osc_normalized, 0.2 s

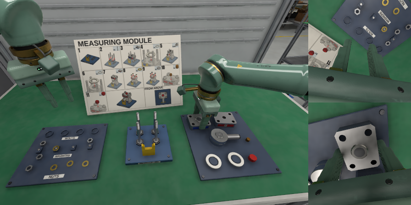R 545 -175 26, 0 0 -100, 100 9 0, 60. L 480 255 182, 0 0 -100, -57 82 -1, 30. Base. Camera 181 0 438, 75 0 -67, 0 -100 0

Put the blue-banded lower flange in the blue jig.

[0.002, 0.002, 0.096, 0.000, 0.000, 0.000, 0.10, 0.000, 0.000, 0.000, 0.000, 0.000, 0.000, 0.46, 0.000, 0.000, 0.000]
